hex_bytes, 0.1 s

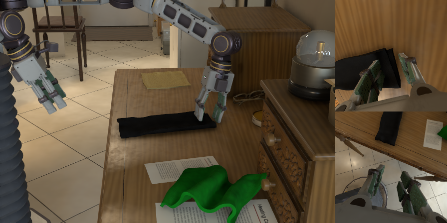R -298 478 1149, 40 90 18, 21 10 -97, 44. L 130 602 1339, -20 98 -5, 95 21 23, 49. Camera 627, 0 41 91, 100 0 0

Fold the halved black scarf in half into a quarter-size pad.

8008018008008008009B97F97E7807800800800B2D
